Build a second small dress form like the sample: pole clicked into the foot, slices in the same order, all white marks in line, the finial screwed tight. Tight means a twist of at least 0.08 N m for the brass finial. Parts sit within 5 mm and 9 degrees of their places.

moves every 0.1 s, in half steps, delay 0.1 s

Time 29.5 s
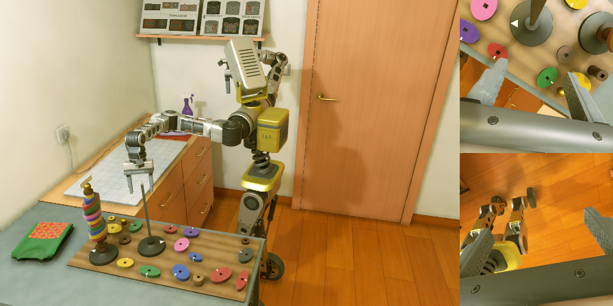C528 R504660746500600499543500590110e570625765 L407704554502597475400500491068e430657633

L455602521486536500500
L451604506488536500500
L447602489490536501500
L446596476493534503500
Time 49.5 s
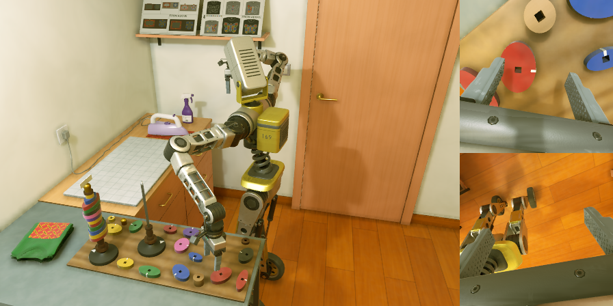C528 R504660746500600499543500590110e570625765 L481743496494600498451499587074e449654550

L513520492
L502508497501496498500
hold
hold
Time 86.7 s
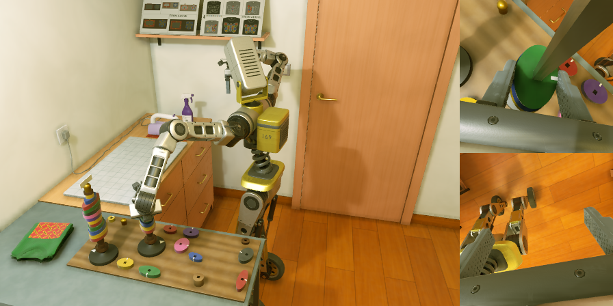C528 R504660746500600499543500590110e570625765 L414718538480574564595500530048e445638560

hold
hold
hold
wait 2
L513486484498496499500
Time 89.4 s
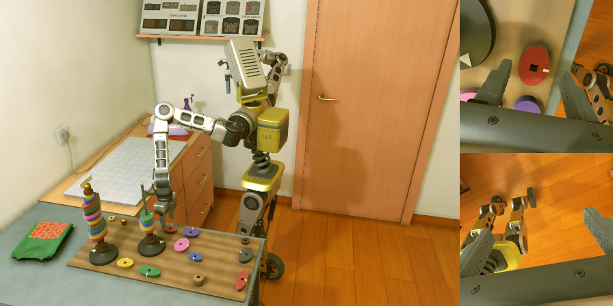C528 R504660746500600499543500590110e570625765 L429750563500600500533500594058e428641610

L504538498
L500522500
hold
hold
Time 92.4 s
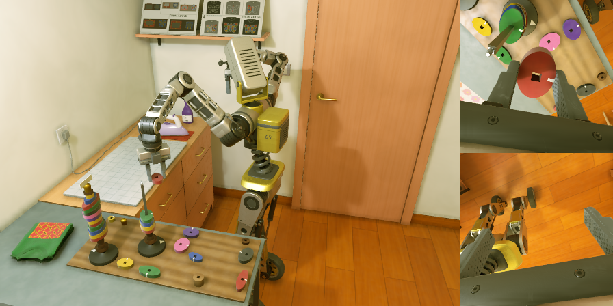C528 R504660746500600499543500590110e570625765 L427676539500600500592500538041e450607607

L475484491500512500500
hold
hold
hold
L487500498500500500509
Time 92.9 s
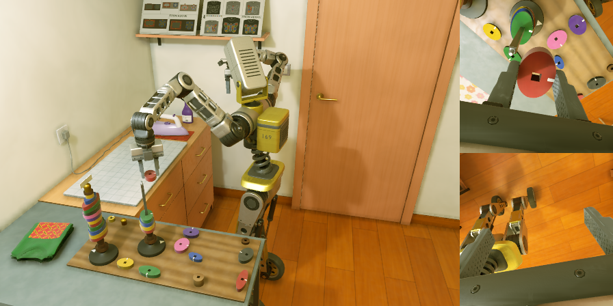C528 R504660746500600499543500590110e570625765 L423673538500600500595500531041e450607604

L473502497
L468506498
L466506497500502500509
L472504498
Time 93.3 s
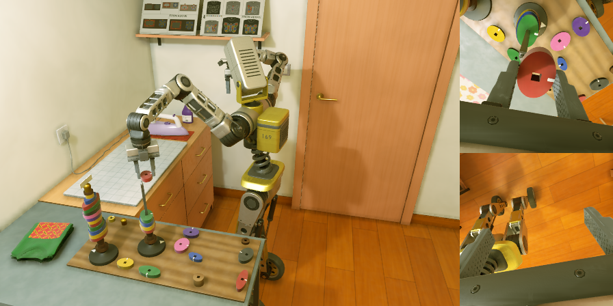C528 R504660746500600499543500590110e570625765 L419673537500600500595500531042e448609603

L481506500501500503509
L490514501
L496522499500500500500
L500526500
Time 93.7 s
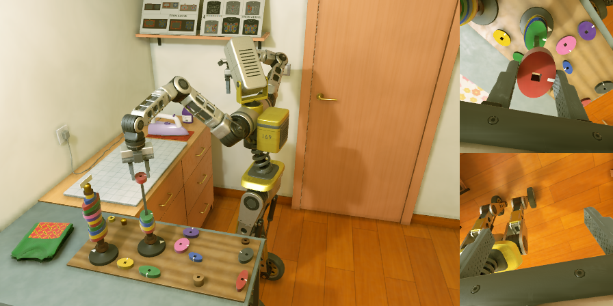C528 R504660746500600499543500590110e570625765 L414675537499600500595501530042e446611601

L500528500
L501532498
L500534500503500502500
L500534500517500507500
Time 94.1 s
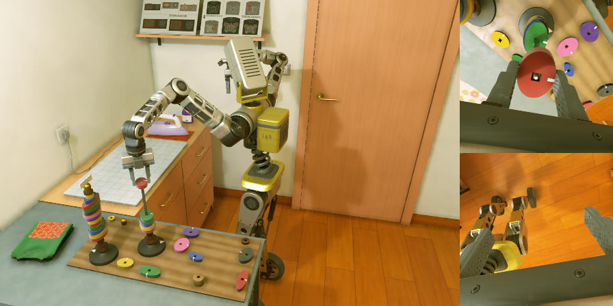C528 R504660746500600499543500590110e570625765 L414681537500600500595500530042e445612601

L500532500532500509500
L499528502540500512509
L499526502542500513500
L499522502541500515500
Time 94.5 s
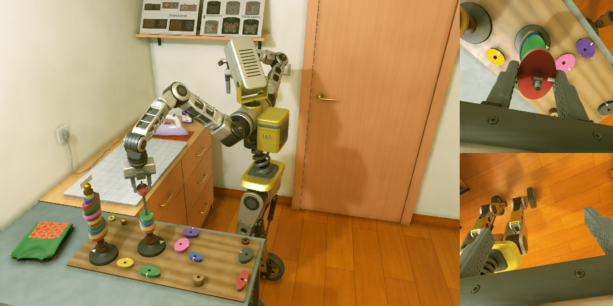C528 R504660746500600499543500590110e570625765 L414688537494598520595500530043e446613589

L499520502541500515500
L499520502541500515500
L499524502542500513500
L499532502536500511500
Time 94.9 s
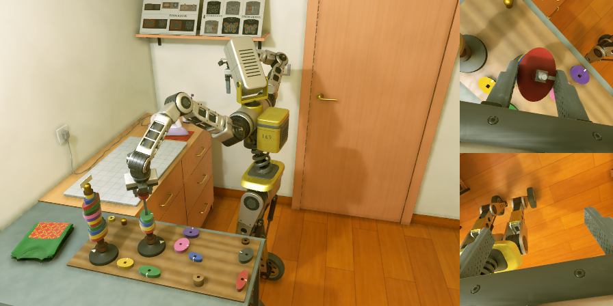C528 R504660746500600499543500590110e570625765 L414692537484586549595500530043e450618571

L499542502528500509500
L499558502
L499570502500500500500
L500564500494500498500
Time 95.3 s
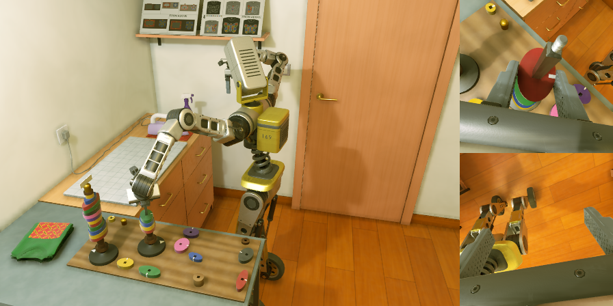C528 R504660746500600499543500590110e570625765 L414702538479573566595500530043e452627559

L501546498
L501532498
L500522500
hold
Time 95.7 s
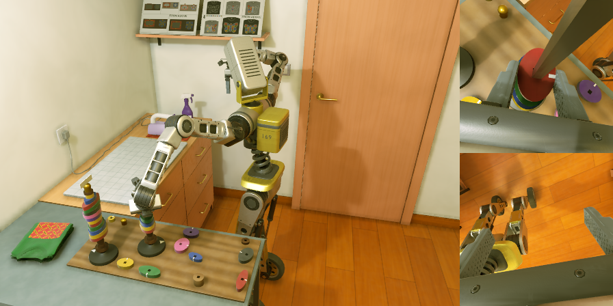C528 R504660746500600499543500590110e570625765 L414713538480574564595500530042e451632557

L500502500500500500514
hold
hold
hold
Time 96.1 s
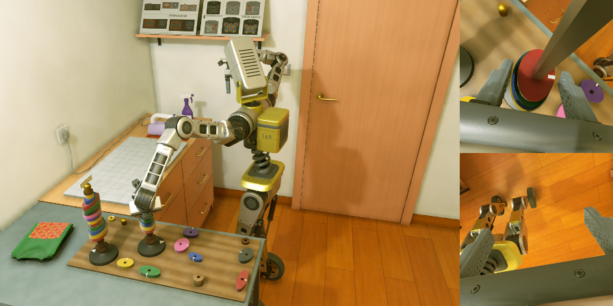C528 R504660746500600499543500590110e570625765 L414714538480574564595500530056e451633556

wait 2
L510490481500496500500
L520486458500490500500
L533504435498480499500
L541528419498470499505
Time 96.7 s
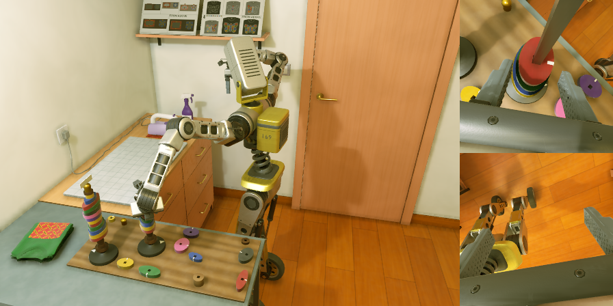C528 R504660746500600499543500590110e570625765 L417712532477574563594500535056e452633555

L540554414498460499500
L531574420497452498500
L507588431497442498500
L480592444495434497500
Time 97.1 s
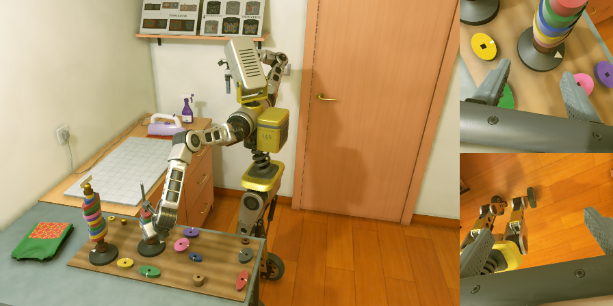C528 R504660746500600499543500590110e570625765 L424725514459576551578500563061e458643546

L444584468495434497500
L416568493498438496500
L403552513498446496500
L405538521497454498500
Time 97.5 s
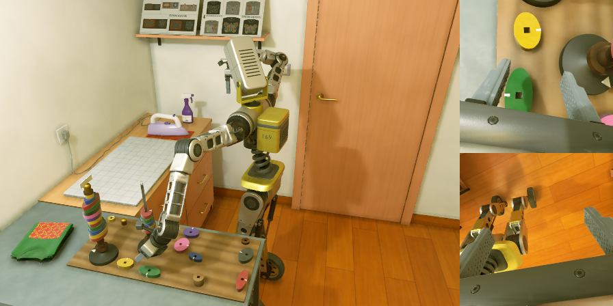C528 R504660746500600499543500590110e570625765 L411742508443578526541499591061e460649543

L425528520498466499500
L450522515498476499500
L473512508
L491502503500496500500
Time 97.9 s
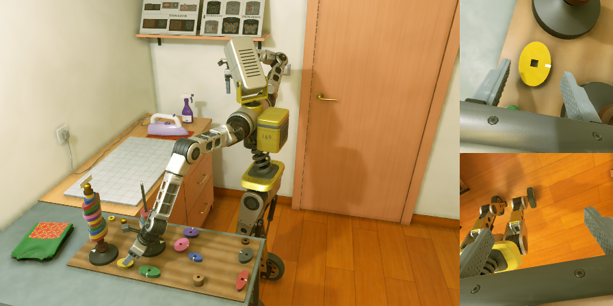C528 R504660746500600499543500590110e570625765 L397748512439579512519500598061e458650544

hold
hold
hold
hold
L493522503
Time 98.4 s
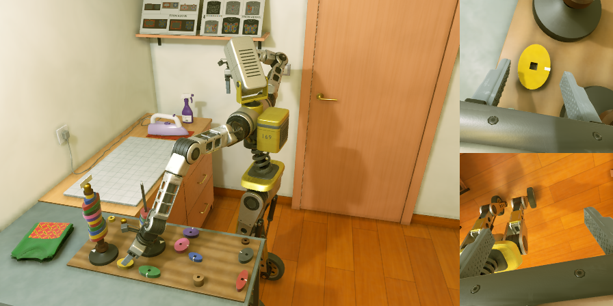C528 R504660746500600499543500590110e570625765 L396748512439579511518500598061e458650544

L486542503
L483544501500498500500e523550479
L480532501e524542482
L487516501e514526490
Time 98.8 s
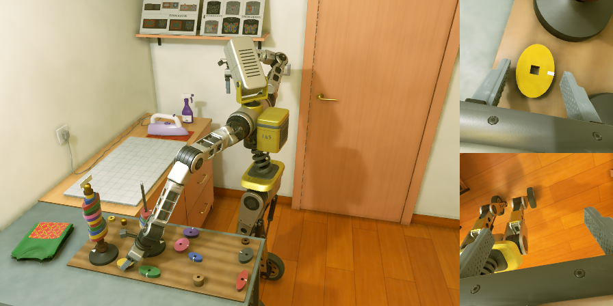C528 R504660746500600499543500590110e570625765 L393756513439579511518500598061e461658541

Le504508498
hold
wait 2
L500500500500500500460
L500500500500500500460
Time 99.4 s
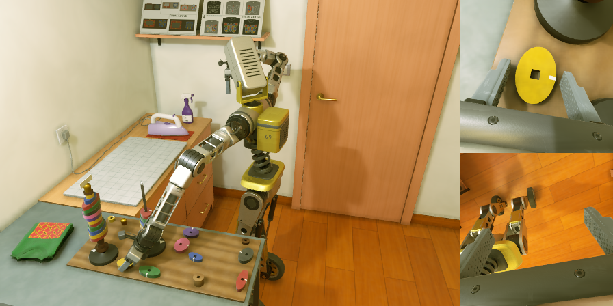C528 R504660746500600499543500590110e570625766 L392757513439579511517500598061e462661540

L500500500500500500460
L500502500500500500490
L500502500500500500490
L500500500500500500490
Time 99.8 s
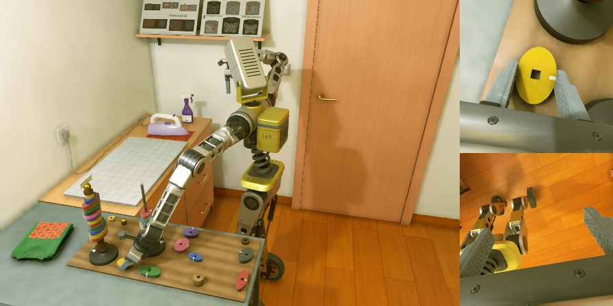C528 R504660746500600499543500590110e570625765 L392757513439579511518500598044e462661540

hold
hold
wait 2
L503476499500506500500
L507448500500512500500e483450515
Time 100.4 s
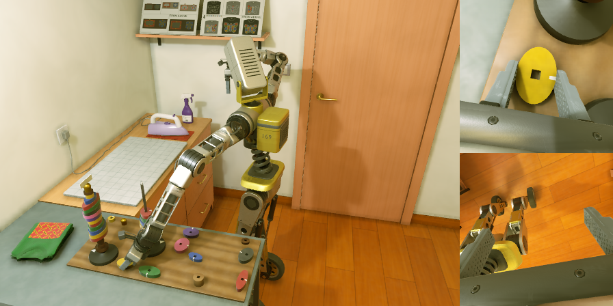C528 R504660746500600499543500590110e570625765 L392757513439579511518500598044e462661540

L517420499500520500500e482432520
L534406496500528500500e488428521
L549402494500536500500e489434524
L564404497501542498500e484446528
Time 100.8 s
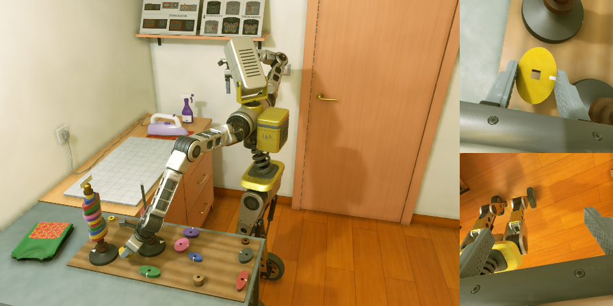C528 R504660746500600499543500590110e570625765 L398739512442578521535500594044e459648544

L572410504501546498500
L575414513500548500500e494462520
L576416523500550500500e492462523
L573416534501548498500
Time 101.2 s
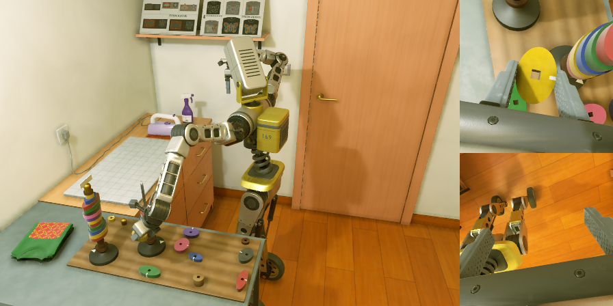C528 R504660746500600499543500590110e570625765 L413719513452579539564501577044e457637549

L567416544501546498500
L560418554501542498500
L551418565501538498500
L542416571501534498500
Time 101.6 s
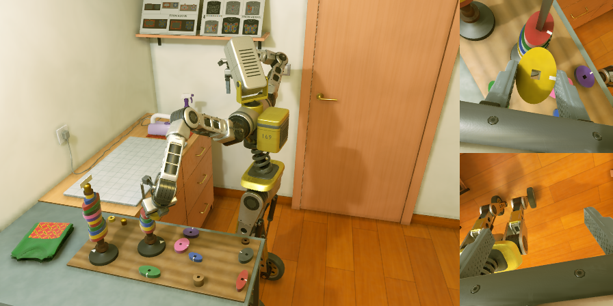C528 R504660746500600499543500590110e570625765 L427700523467579551585501553044e457625556

L531416576502530497500
L522418579502524497500
L512422577503518499500
L501430570503514499500
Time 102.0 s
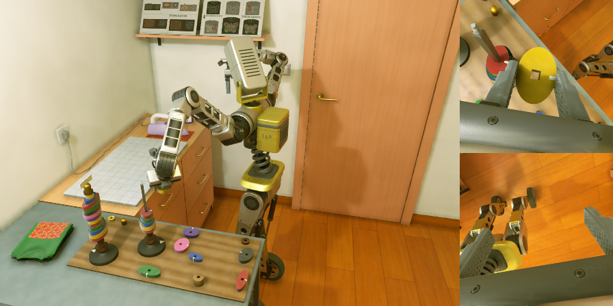C528 R504660746501600500543500590110e570625765 L433682539477579557593501536044e458611571

L489450553501510498500
L482470531
L487486513
L495496504
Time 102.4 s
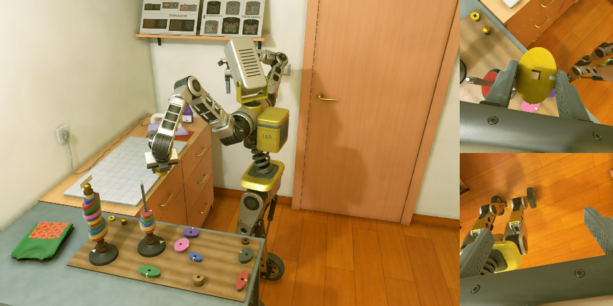C528 R504660746500600499543500590110e570625765 L431672549481579558595500531044e459604582

hold
hold
L485500490500500500509
L470502480
L457504471
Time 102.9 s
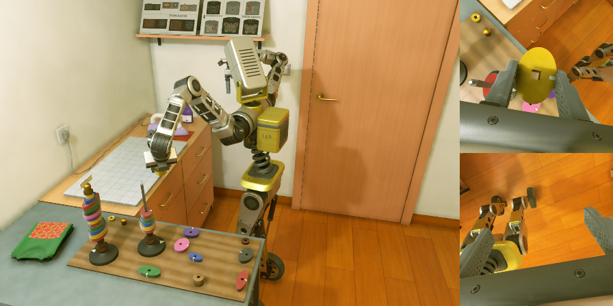C528 R504660746500600499543500590110e570625765 L430672548481579559595500531044e458605582

L448504466500498500509
L448504466
L455506470499498502509
L467506478
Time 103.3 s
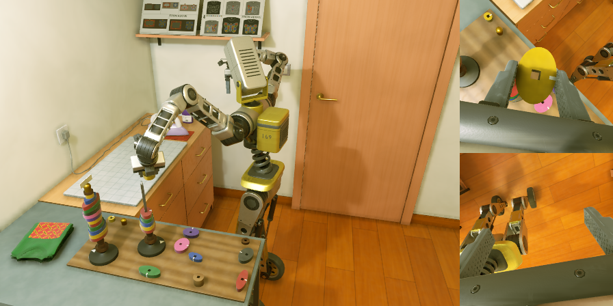C528 R504660746500600499543500590110e570625765 L419673541481579559595499531045e455611574

L477506485
L488510492500500500500
L497518498
L500524500
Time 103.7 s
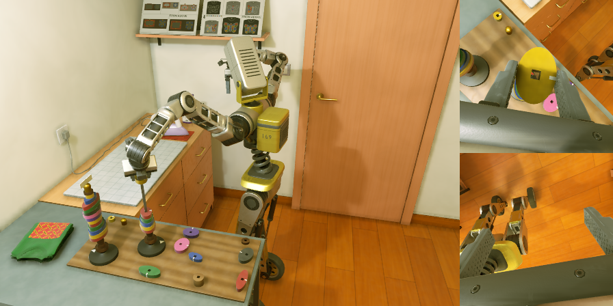C528 R504660746500600499543500590110e570625765 L414674538481579558595500531045e453615570

L500526500
L500528500
L500530500
L501540498
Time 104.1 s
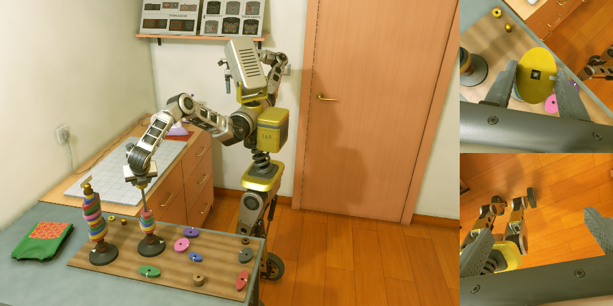C528 R504660746500600499543500590110e570625765 L414680538481579558595500531045e452617569

L503552499
L503566499
L500576500
L500576500
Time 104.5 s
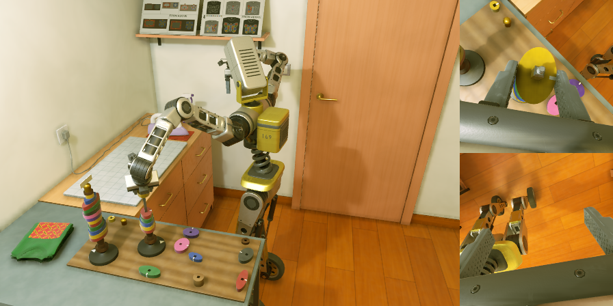C528 R504660746500600499543500590110e570625765 L414691538481579558595500531045e450620567

L500568500
L500554500
L500538500
L500526500
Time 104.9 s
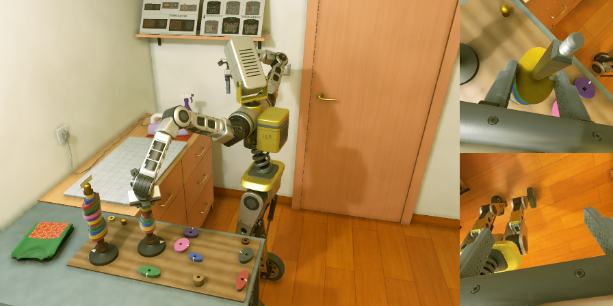C528 R504660746500600499543500590110e570625765 L414706538481579559595500531045e448627564

L500518500
L500510500
L500504500500500500514
L500500500
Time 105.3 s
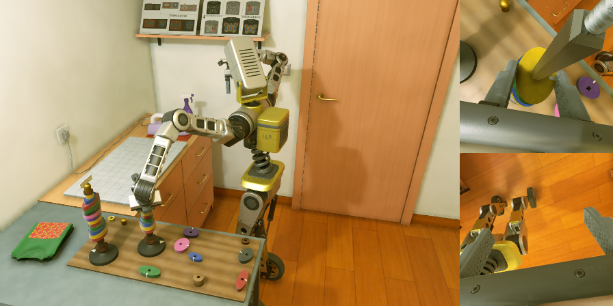C528 R504660746500600499543500590110e570625765 L414710538481579558595500531045e448629563

hold
hold
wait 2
L510482485498496499500
L525470469495490497500
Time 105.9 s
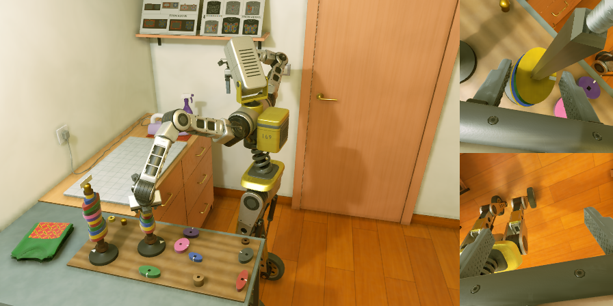C528 R504660746500600499543500590110e570625765 L414710537481579558595500532059e448629563

L554482461486476493500
L581508467476460489500
L590538490471450483500e488464554
L587564517468446476500e473478566
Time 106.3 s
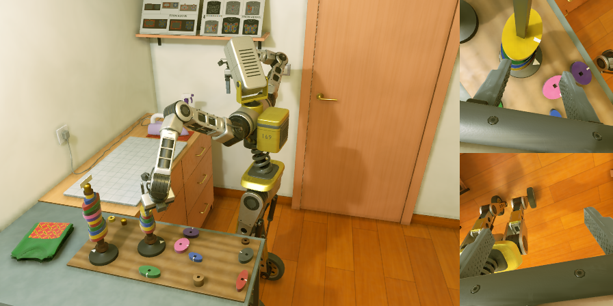C528 R504660746500600499543500590110e570625765 L428709530474587542585500553059e450623566

L576578541470446473500e467490569
L566582556475448472500
L557584566479452470500
L548584572483456472500
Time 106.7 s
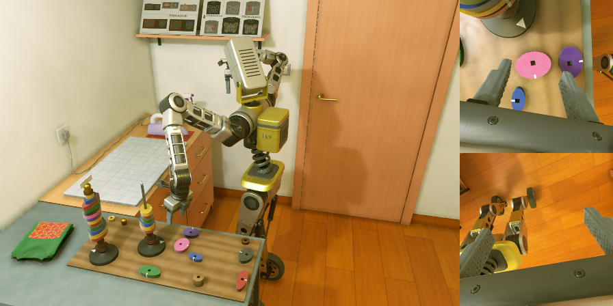C528 R504660746500600499543500590110e570625765 L444726540481597513557500582059e443620580

L536582572486460474500
L528576566491464477500
L519562548495472485500
L510548528498482492500
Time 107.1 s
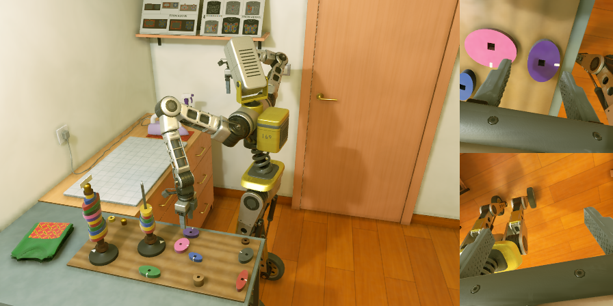C528 R504660746500600499543500590110e570625765 L451743554497600501531500595059e437626588

L504526512501490496500
L501508503
hold
hold
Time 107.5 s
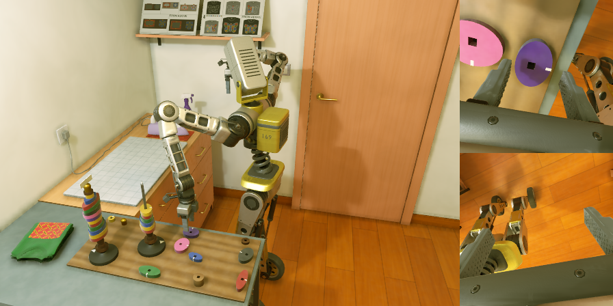C528 R504660746500600499543500590110e570625765 L452748557500600500525500597059e435630587

L505520496499502502500
L509542494499504502500
L509546494
L502536497
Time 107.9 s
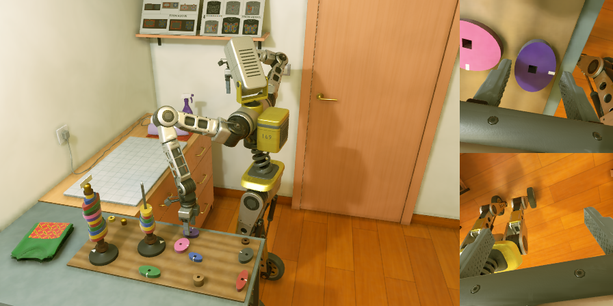C528 R504660746500600499543500590110e570625765 L453754556500600500527500596059e434634584

L500520500
hold
hold
hold
L500500500500500500460
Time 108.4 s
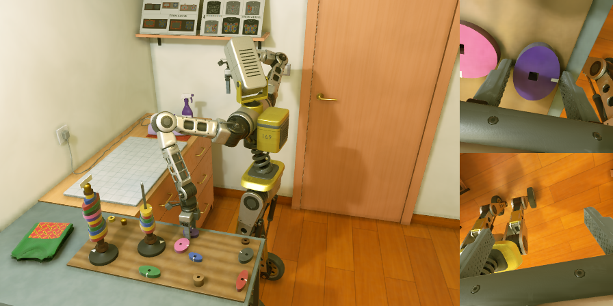C528 R504660746500600499543500590110e570625765 L453757556500600500527500596059e433639582

L500500500500500500460
L500500500500500500460
L500500500500500500490
L500500500500500500490
L500500500500500500490
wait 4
L500476500
L498448499500502500500e514450519
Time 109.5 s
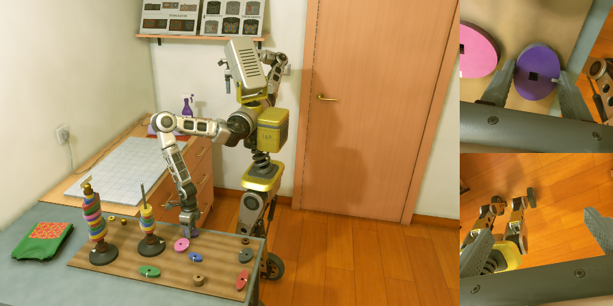C528 R504660746500600499543500590110e570625765 L453757556500600500527500596050e433639582

L494422498500506500500
L492406494500510500500
L487396487501516498500
L483394482501522498500
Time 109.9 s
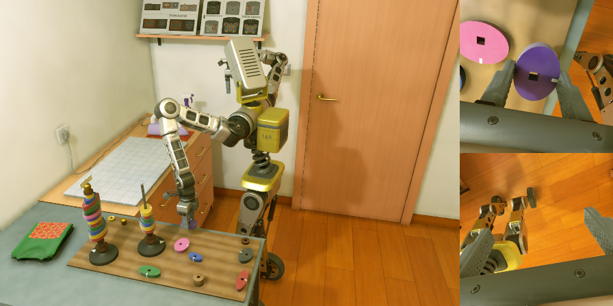C528 R504660746500600499543500590110e570625765 L452742555499600500531500595050e436625590

L476394475498532499500
L472396470498538499500
L469398467501542498500
L465400465501544498500
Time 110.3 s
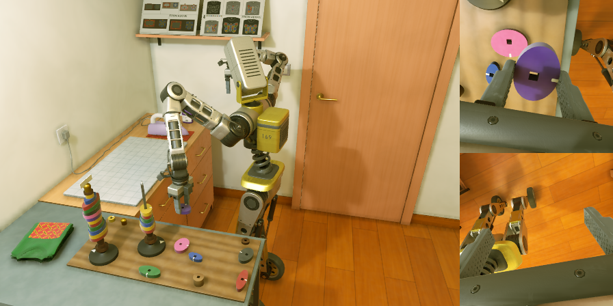C528 R504660746500600499543500590110e570625765 L447718550500600499551501586050e442616604

L464400464500546500500
L461400465500546500500
L458400470500546500500
L454402475500544500500
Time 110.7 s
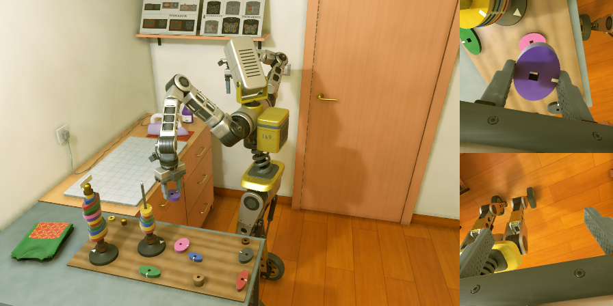C528 R504660746500600499543500590110e570625765 L440696543500600500577500564050e447609607

L453410481500540500500
L451420487500534500500
L454446494500526500500
L462472496500520500500
